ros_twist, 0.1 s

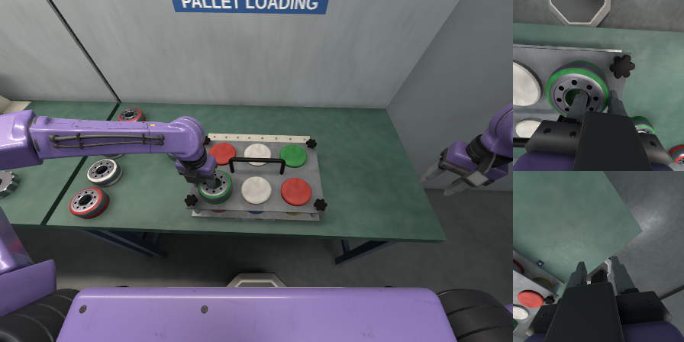R 370 -471 194, 0 0 -100, -56 -83 0, 48. L 418 159 112, 0 0 -100, 17 98 0, 39. Base. Head 0 57. Camera 119 -1 647, 54 0 -84, 0 -100 0

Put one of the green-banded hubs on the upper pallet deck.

right_twist: {linear: {x: 0.000, y: 0.000, z: 0.000}, angular: {x: 0.00, y: 0.00, z: 0.00}}
right_gripper: {position: 0.048}
left_twist: {linear: {x: 0.000, y: 0.000, z: 0.000}, angular: {x: 0.00, y: 0.00, z: 0.00}}
left_gripper: {position: 0.028}
cmd_vel: {linear: {x: 0.000, y: 0.000}, angular: {z: 0.00}}
head: {pan: 0.00, tilt: 0.00}
